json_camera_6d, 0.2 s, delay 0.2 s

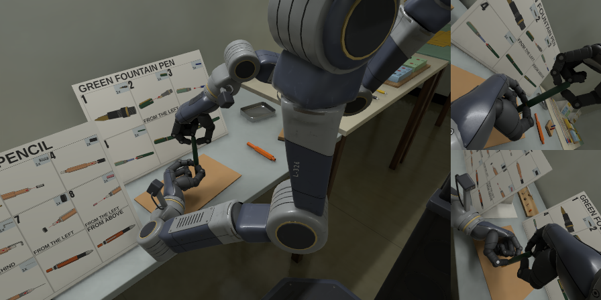R -77 -13 759, 2 80 60, -100 -2 5, 3, tips 17 34 107, 18 60 108, 6 43 74, -10 40 66, -21 39 59. L -68 38 804, 72 -46 52, 69 35 -64, 0, tips 17 -35 106, 19 -56 108, 6 -45 63, -10 -43 57, -20 -38 54. Base. Camera 611, 0 -80 -60
{"right": {"position": [-0.077, -0.013, 0.759], "rotation": [-0.054, 0.600, -0.798, -0.998, -0.018, 0.053], "gripper": 0.003, "thumb": [0.017, 0.034, 0.107], "index": [0.018, 0.060, 0.108], "middle": [0.006, 0.043, 0.074], "ring": [-0.010, 0.040, 0.066], "little": [-0.021, 0.039, 0.059]}, "left": {"position": [-0.068, 0.038, 0.804], "rotation": [-0.110, -0.818, -0.564, 0.686, 0.348, -0.639], "gripper": 0.000, "thumb": [0.017, -0.035, 0.106], "index": [0.019, -0.056, 0.108], "middle": [0.006, -0.045, 0.063], "ring": [-0.010, -0.043, 0.057], "little": [-0.020, -0.038, 0.054]}, "base": [0.000, 0.000, 0.000]}

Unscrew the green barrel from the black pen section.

{"right": {"position": [-0.078, -0.014, 0.759], "rotation": [-0.011, 0.601, -0.799, -1.000, 0.010, 0.021], "gripper": 0.000, "thumb": [0.019, 0.045, 0.099], "index": [0.021, 0.046, 0.101], "middle": [0.006, 0.043, 0.071], "ring": [-0.010, 0.040, 0.063], "little": [-0.021, 0.039, 0.056]}, "left": {"position": [-0.068, 0.038, 0.804], "rotation": [-0.110, -0.818, -0.564, 0.686, 0.348, -0.639], "gripper": 0.000, "thumb": [0.020, -0.054, 0.095], "index": [0.022, -0.039, 0.096], "middle": [0.006, -0.045, 0.064], "ring": [-0.010, -0.042, 0.057], "little": [-0.019, -0.038, 0.054]}, "base": [0.000, 0.000, 0.000]}
